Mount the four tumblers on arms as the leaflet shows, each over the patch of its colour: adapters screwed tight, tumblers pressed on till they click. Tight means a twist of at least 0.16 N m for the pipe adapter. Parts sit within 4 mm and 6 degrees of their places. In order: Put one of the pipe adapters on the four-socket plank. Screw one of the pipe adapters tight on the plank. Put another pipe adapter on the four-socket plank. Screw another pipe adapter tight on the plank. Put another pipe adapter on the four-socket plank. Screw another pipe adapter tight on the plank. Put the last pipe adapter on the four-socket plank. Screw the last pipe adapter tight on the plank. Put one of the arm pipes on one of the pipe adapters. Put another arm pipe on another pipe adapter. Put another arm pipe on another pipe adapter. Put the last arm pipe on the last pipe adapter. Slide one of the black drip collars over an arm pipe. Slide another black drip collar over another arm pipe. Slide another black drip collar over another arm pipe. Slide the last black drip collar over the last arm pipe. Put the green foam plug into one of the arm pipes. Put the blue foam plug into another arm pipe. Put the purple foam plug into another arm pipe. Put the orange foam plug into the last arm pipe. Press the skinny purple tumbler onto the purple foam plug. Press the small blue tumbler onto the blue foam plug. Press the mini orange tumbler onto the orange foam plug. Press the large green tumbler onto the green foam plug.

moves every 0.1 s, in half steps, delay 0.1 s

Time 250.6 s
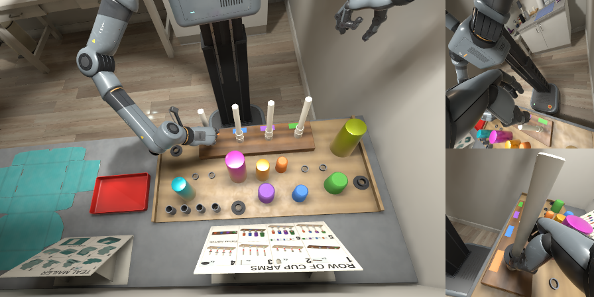C563 R458705366499591542600505492016t518521624i525563625m506545564r486542556e375631399 L573619389500600500571500429043t517483624i526423625m506425624r487459567e601563452

Rt499516497i499488496 Lt500525498i502477498m500525460
Lt500518497m500513469
Li501492498m500503483
Lm500500492
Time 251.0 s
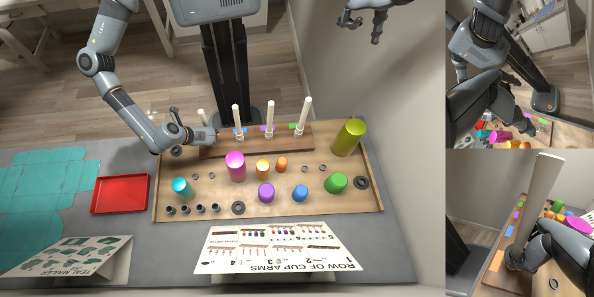C563 R458705366499591542600505492016t518521624i525563625m506545564r486542556e375631399 L573619389500600500571500429067t517510623i529397624m506456583r487459567e601563452

Lm500500496
hold
hold
hold
R501504497t499509498i499493498 L499516483500492500500t500489502i499509502
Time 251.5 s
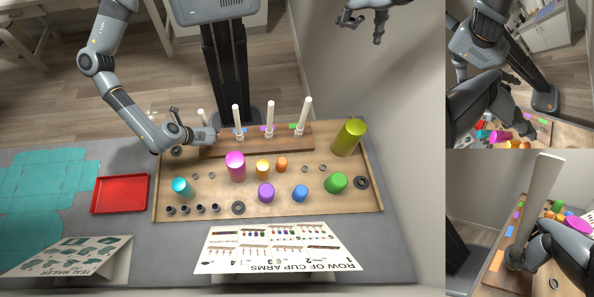C563 R458705366499591542600505492016t518521624i525563625m506545564r486542556e375631399 L573619389500600500571500429070t516512622i529395624m506456575r487459567e601563452

R501502497t500501500i500499500 L496536467502482499500t500483502i498515502
Rt500499500i500501500 L489554450502472499500t500484501i498514501
Rt500499500i500502500 L479564437502464499500t500489500i499510500
R499500498t499498500i500502500 L469574428502452499500t500490499i499509499
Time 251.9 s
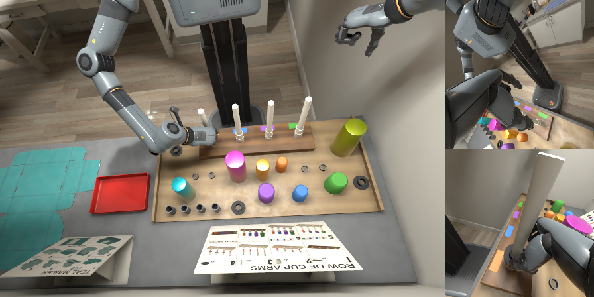C563 R459705366499591542600505492019t519519624i525564625m506545564r486542556e375631399 L571627381501600501581500441046t517495624i527410626m506456575r487459567e602565447

R499498498t499498500i500503500 L463580425502444499500t500492500i499510500
R498484490t499493500i501511500m500499504r500499503 L463584425502438499500t500494500i499510500
R499464483t499491500i501513500m500499507r500499505 L466588421502434499500i499505500
R501438473t499495500m500499507r500499505 L476588419502432499500i500504500
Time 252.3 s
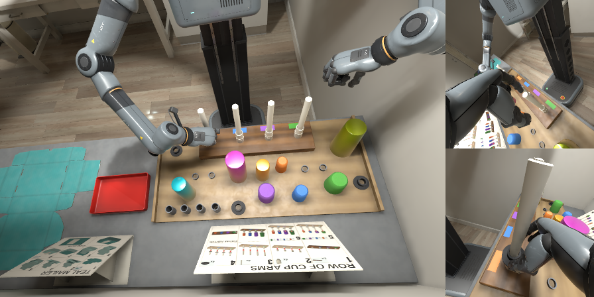C563 R458702364499591542600505491027t518515624i526572625m506544566r487542558e375631399 L563645366501600505598500479031t517487624i526422625m506456575r487459567e603572436

R501418467t499500500m500500506r500499506 L487590421501428502500t500498500
R499400472503504501500m500500504r500499505e485466487 L503590422501426502500t500497500
R498388486503510501500m500500503r500499504 L518588422501426502500t500498500i500504499
R494380496500514500500r500500502 L535588426501424502500t500493499i499508498m500500498r500500498e495532474
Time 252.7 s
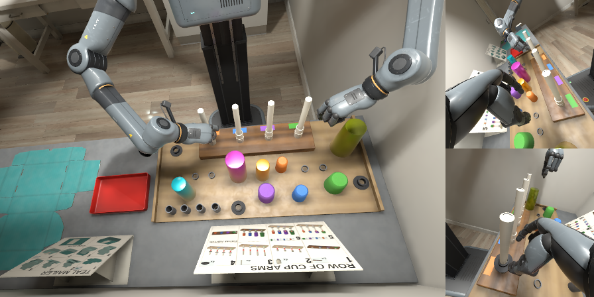C563 R459684358500591542599505489032t517512624i526579625m506544573r487540565e373624396 L562664349498600508595500531027t517484624i526425625m506456575r487459567e603580427

R486382502500516500500 L550584430501424502500t500499500i500499500m500500499r500501500e498534479
R467388504502518499500 L563580435501424502500m500500501e496540482
R443402505502518499500 L572578440500426504500m500500501r500500501
R416428508502518499500 L578576444499428503500i500499500
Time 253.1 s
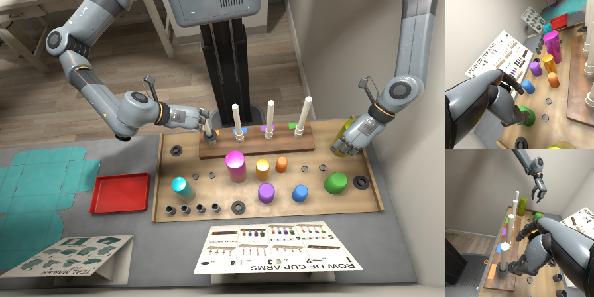C563 R454659358505591541597505476032t517513624i526579625m506543574r487540566e365612398 L572682334491599508564499576024t517482624i526425625m506456575r487460567e602589422

R397456510502520499500 L581572445499430503500
R384486509502520499500 L582572449499434503500
R381514508502520499500 L581574456498438501500
R394548507502520499500 L574576464498444501500
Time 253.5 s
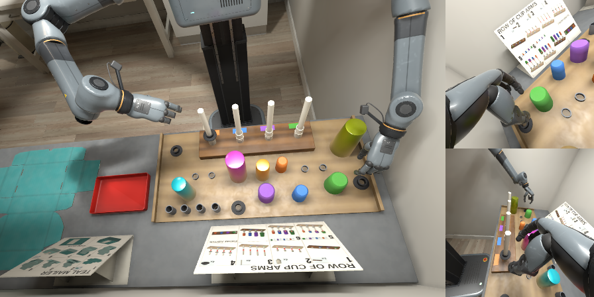C563 R432651359512591540593505462032t517513624i526579625m506543574r487540566e354597414 L589698323485599503520500598025t517482624i526425625m506456575r487460567e600600417

R413576505502520499500 L562576473498454501500
R440600502503522501500 L548570481498464501500
R463614501501522502500 L533562490498472501500
R483620501500520500500 L518548496497482499500
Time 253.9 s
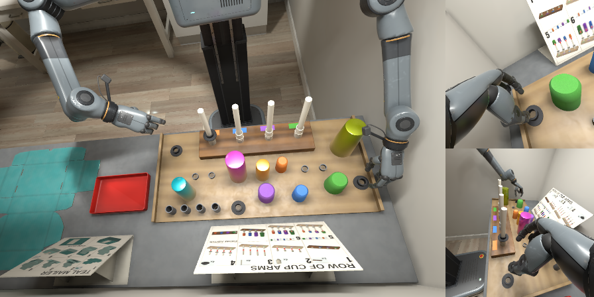C563 R416668361518590539585505448032t517513624i526579625m506543574r487540566e351592425 L601714317483599498489500599025t517482624i526425625m506456575r487460567e594613412

R494622501500520500500 L508532499499490498500
R498622501499518503500e514580507 L504518500
R500618500499516503500
R500612500498516501500
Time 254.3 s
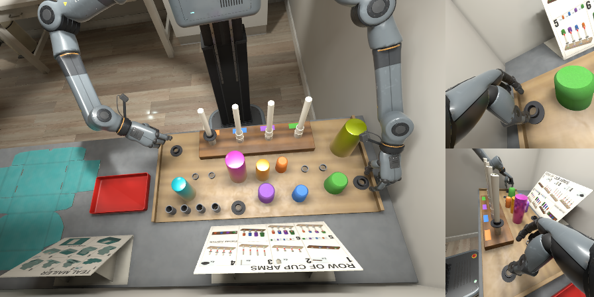C563 R414694361523590536578505437032t517513624i526579625m506543574r487540566e353607426 L603720317484599497483500598025t517482624i526425625m506456575r487460567e589620411

R500602500498514501500
R500582500498510501500
R500568500498508501500
R499548498
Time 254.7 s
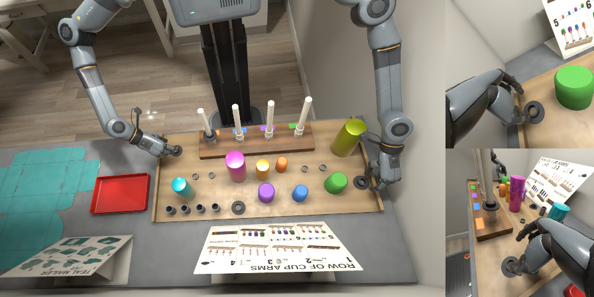C563 R414714361526590534572505431032t517513624i526579625m506543574r487540566e358622427 L603720317484599497483500598025t517482624i526425625m506456575r487460567e589620411

R500532500501502502500
R500516500
hold
hold
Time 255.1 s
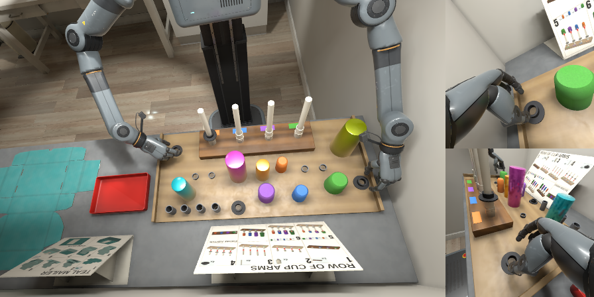C563 R414720361526590534571506429032t517513624i526579625m506543574r487540566e360627426 L603720317484599497483500598025t517482624i526425625m506456575r487460567e589620411

hold
R500500500 L493510505
L490522511
L490530511
L496528506
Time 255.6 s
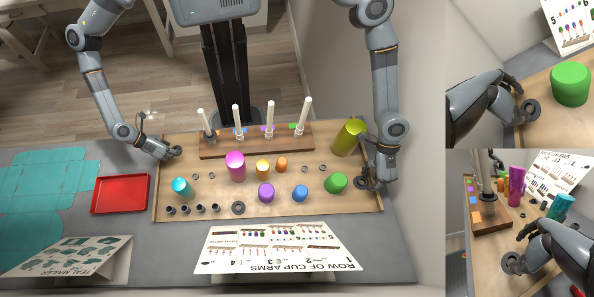C563 R414720361526590534571506429032t517513624i526579625m506543574r487540566e360627426 L601723318484599497483500599025t517482624i526425625m506456575r487460567e589622411

L498526505
L499518503
L498510501
hold
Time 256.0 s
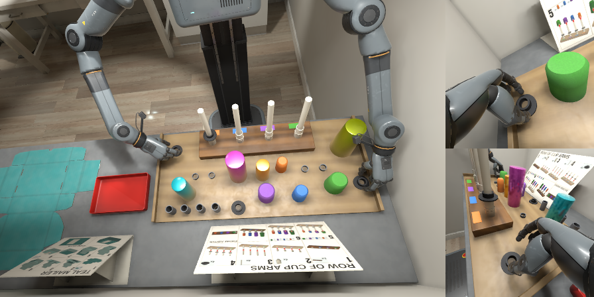C563 R415720361526590534571506430032t517513624i526579625m506543574r487540566e360627426 L601728319484599497483500598025t517482624i526425625m506456575r487460567e586627411

hold
hold
L502502499t500494500i499505500
L501506497t500488500i499511500
Lt500488500i499512500
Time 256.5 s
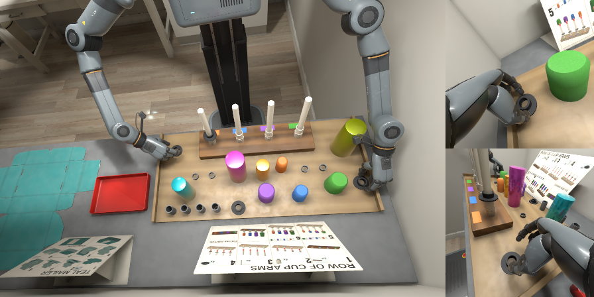C563 R414720361526590534571506430032t517513624i526579625m506543574r487540566e360627426 L601728319484599497483500599020t517479624i526428625m506456575r487460567e585628411

Lt500498500i500502500
Lt501495498i500504498m500500498r500500498
Lt501491497i499507497m500500497r500500497
Lm500500497r500500497
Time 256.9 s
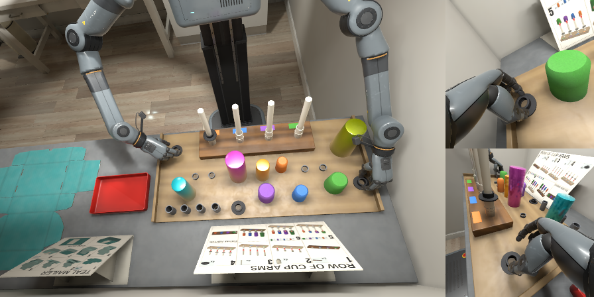C563 R414720361526590534571506430032t517513624i526579625m506543574r487540566e360627426 L601729319484599497483500599015t516476624i525432625m506456574r487460566e584628411

Lt501491498i499509498m500500497r500500497
Lt502491499m500500497r500500497
Lm500500497r500500497
L500498500t503490498i499511497m500500497r500500497
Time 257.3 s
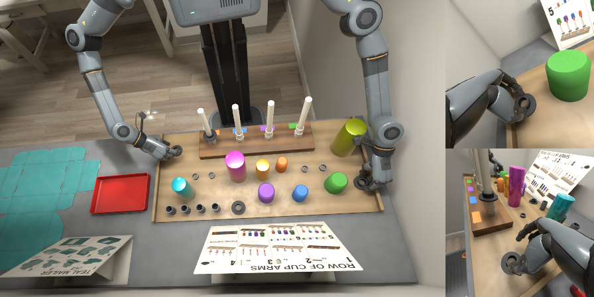C563 R414720361526590534571506430032t517513624i526579625m506543574r487540566e360627426 L601729319484599497483500598014t516475623i525432625m506456570r487460562e584628411

L500482500t503488497i499512497m500500497r500500497
L497460499497504499500t503487497i499513497m500500497
L487436499497514499500m500500497r500499498
L473422499500524500500i499513496m500500497
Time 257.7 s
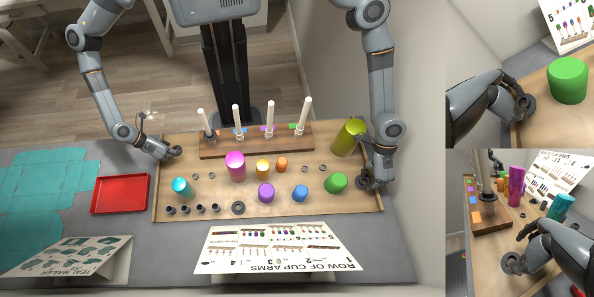C563 R414720361526590534571506430032t517513624i526579625m506543574r487540566e360627426 L600723319485599496485501599013t516474623i525432625m506456566r487460558e588624412

L459406496500534500500
L447398495501540502500m500499499r500499499
L440396493503546501500
L437396495503550501500
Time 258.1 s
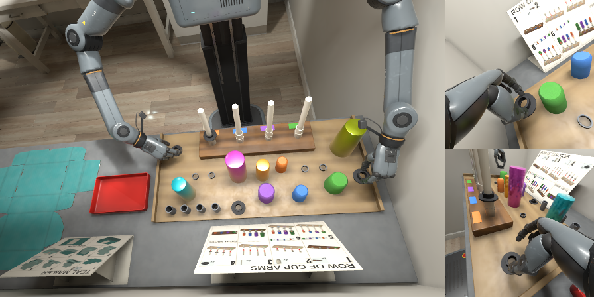C563 R415720361526590534571506430032t517513624i526579625m506543574r487540566e360627426 L591703318484599500510502599014t516474623i525433625m506456564r487458557e596608414

L437396495502552499500
L437396495502554499500
L439396494501556502500
L440394493501558502500
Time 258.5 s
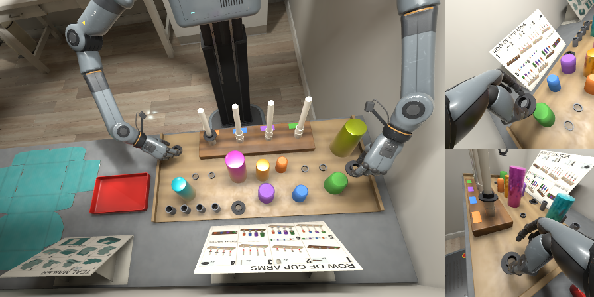C563 R415720361526590534571506430032t517513624i526579625m506543574r487540566e360627426 L578681317487599506547501588014t516474623i525433625m506455564r487458557e598594412

L444392496503560501500
L448388496502560499500
L452386499502562499500
L451388508503562501500
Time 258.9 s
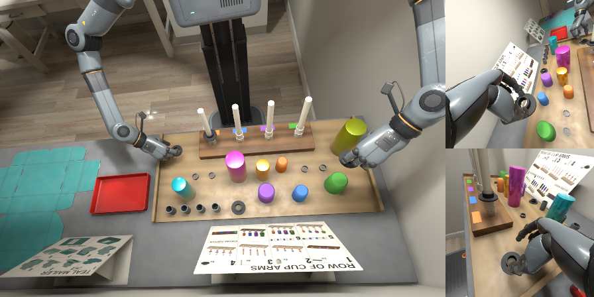C563 R415720361526590534571506430032t517513624i526579625m506543574r487540566e360627426 L567658316491599511579501561014t516474623i525433625m506455564r487458557e596586407

L444396527503562501500
L438408542502562499500
L430428561502560499500
L425450578502560499500
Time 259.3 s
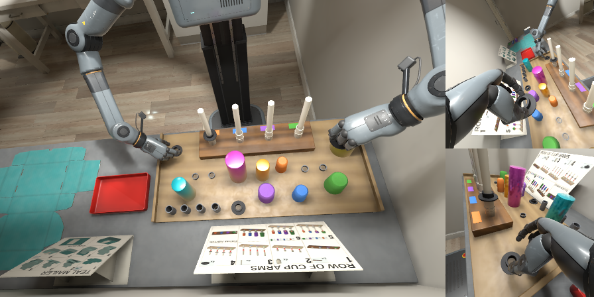C563 R414720361526590534571506430032t517513624i526579625m506543574r487540566e360627426 L555638323497599514598500520014t516474623i525433625m506455564r487458557e592579402

L430472594502560499500
L437486601502558499500
L449498609503556501500
L460504613503554501500
